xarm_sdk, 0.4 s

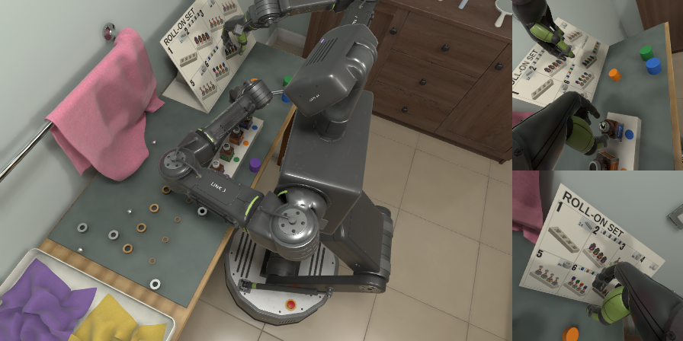R 351 -427 982, 0 1 -100, 91 -42 -1, 33, tips 15 23 124, 23 71 125, 6 71 125, -10 41 66, -21 39 60. L 261 -247 897, 5 3 -100, -53 85 0, 20, tips 15 -22 124, 15 -72 126, 7 -43 72, -10 -40 66, -22 -39 59. Base. Camera 95 491 1836, 7 -49 -87, -97 -25 6
right.set_servo_cartesian([351.3, -426.5, 982.5, -179.7, -0.2, 65.0])
right.set_gripper_position(291)
right.move_thumb(15.1, 22.9, 124.4)
right.move_index(23.4, 70.7, 125.1)
right.move_middle(6.3, 70.8, 125.0)
right.move_ring(-9.7, 40.6, 65.7)
right.move_little(-21.3, 39.2, 59.6)
left.set_servo_cartesian([261.1, -247.0, 896.6, 179.9, 3.1, -148.3])
left.set_gripper_position(180)
left.move_thumb(15.3, -22.1, 124.3)
left.move_index(14.8, -71.6, 125.8)
left.move_middle(6.6, -43.3, 72.5)
left.move_ring(-10.0, -40.1, 66.0)
left.move_little(-21.7, -39.4, 58.9)
base.move(0.0, 0.0, 0.0)

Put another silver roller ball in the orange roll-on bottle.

right.set_gripper_position(292)
right.move_thumb(15.2, 22.7, 124.4)
right.move_index(23.6, 70.4, 125.0)
right.move_middle(6.3, 71.1, 125.8)
right.move_ring(-9.7, 40.6, 65.5)
right.move_little(-21.1, 38.6, 59.3)
left.set_servo_cartesian([260.2, -246.8, 908.3, 179.9, 3.1, -148.3])
left.set_gripper_position(184)
left.move_thumb(15.5, -22.2, 124.3)
left.move_index(14.7, -71.4, 125.8)
left.move_middle(6.6, -43.3, 74.0)
left.move_ring(-10.0, -40.2, 65.7)
left.move_little(-21.1, -39.4, 59.4)
base.move(0.1, 0.0, 0.0)
